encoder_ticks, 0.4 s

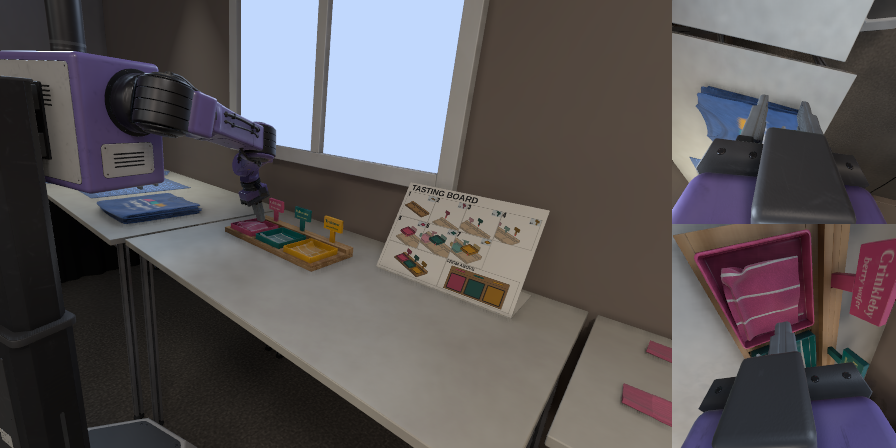R joints 76 5 79 53 -91 -77 4, 637 -34 74, 30 -9 -95, 92 -25 31, 0. L joints 46 77 123 120 45 94 88, 445 323 171, 14 -3 -99, -96 25 -14, 44. Torso joints 842. Base. Camera -434 -860 473, 86 41 -29, 45 -89 8
2910,2103,2942,2655,1012,1171,2098,0,2572,2928,3450,3414,2565,3119,3049,44,842,0,0,2048

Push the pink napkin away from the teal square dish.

2886,2038,2936,2534,996,1223,2039,0,2572,2928,3450,3414,2565,3118,3049,44,842,0,0,2048
